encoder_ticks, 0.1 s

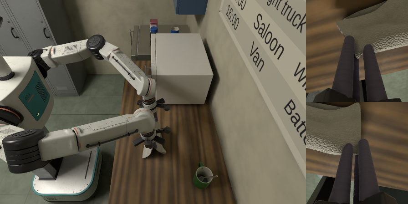R joints 125 31 44 80 104 73 134, 731 -215 986, 15 8 -99, 85 -53 9, 13. L joints 105 5 74 60 -47 -90 76, 736 -67 986, 15 -9 -98, -5 -99 9, 18. Torso joints 704. Camera 725 -676 1842, 1 66 -75, 100 -1 0
3466,2396,2547,2964,3226,2880,3568,13,3246,2109,2886,2734,1518,1026,2917,18,704

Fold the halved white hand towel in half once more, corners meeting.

3475,2390,2557,2937,3216,2857,3571,7,3260,2096,2894,2702,1481,1043,2898,11,704
